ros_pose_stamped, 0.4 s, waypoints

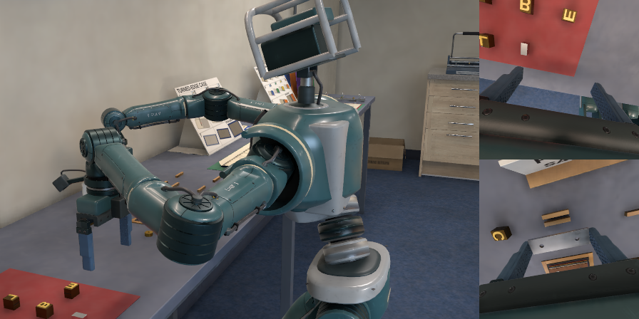R 589 -63 60, 0 0 -100, -1 -100 0, 89. L 311 388 115, 0 0 -100, -2 -100 0, 109. Base. Camera -267 1193 557, 35 -90 -26, -93 -36 0
right_pose: {position: {x: 0.5893, y: -0.0634, z: 0.0599}, orientation: {x: 1.000, y: -0.003, z: 0.002, w: 0.001}}
right_gripper: {position: 0.0889}
left_pose: {position: {x: 0.3112, y: 0.3878, z: 0.1150}, orientation: {x: -1.000, y: 0.011, z: -0.002, w: 0.000}}
left_gripper: {position: 0.1089}
base: {forward: 0.0000, left: 0.0000, turn_left: 0.000}

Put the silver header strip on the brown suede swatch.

right_pose: {position: {x: 0.4995, y: -0.0623, z: 0.0598}, orientation: {x: 1.000, y: -0.003, z: -0.003, w: 0.002}}
right_gripper: {position: 0.0769}
left_pose: {position: {x: 0.3111, y: 0.3876, z: 0.1152}, orientation: {x: -1.000, y: 0.011, z: -0.002, w: 0.001}}
base: {forward: -0.0001, left: -0.0001, turn_left: 0.000}
